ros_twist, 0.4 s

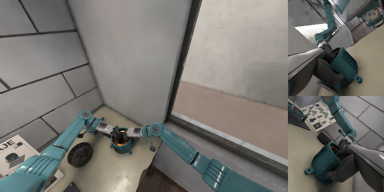R 435 78 836, 8 35 -93, 20 91 36, 31, tips 17 19 125, 28 62 125, 6 67 125. L 450 172 834, -9 -36 -93, 20 91 -37, 30, tips 15 -26 124, 20 -69 125, 4 -73 125. Base. Camera 136 -3 1431, 77 -3 -63, -4 -100 0

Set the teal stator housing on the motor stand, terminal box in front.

right_twist: {linear: {x: 0.001, y: 0.000, z: 0.118}, angular: {x: 0.01, y: 0.00, z: 0.00}}
right_gripper: {position: 0.016}
right_thumb: {thumb_x: 0.000, thumb_y: 0.000, thumb_z: 0.000}
right_index: {index_x: 0.000, index_y: 0.000, index_z: 0.000}
right_middle: {middle_x: 0.000, middle_y: 0.000, middle_z: 0.000}
left_twist: {linear: {x: 0.000, y: 0.000, z: 0.117}, angular: {x: 0.00, y: 0.00, z: 0.00}}
left_gripper: {position: 0.015}
left_thumb: {thumb_x: 0.000, thumb_y: 0.000, thumb_z: 0.000}
left_index: {index_x: 0.000, index_y: 0.000, index_z: 0.000}
left_middle: {middle_x: 0.000, middle_y: 0.000, middle_z: 0.000}
cmd_vel: {linear: {x: 0.000, y: 0.000}, angular: {z: 0.000}}
